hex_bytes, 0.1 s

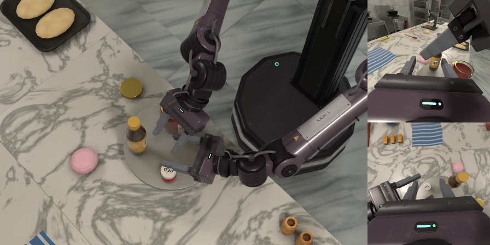R -49 1291 582, -46 79 -40, -67 -1 74, 56. L -35 1327 568, -90 26 34, 35 -1 94, 66. Camera 1579, -1 90 44, 100 1 0

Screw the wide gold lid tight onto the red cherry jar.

7718D77D28396EF7782D67AF8A879C8527FF7E912E
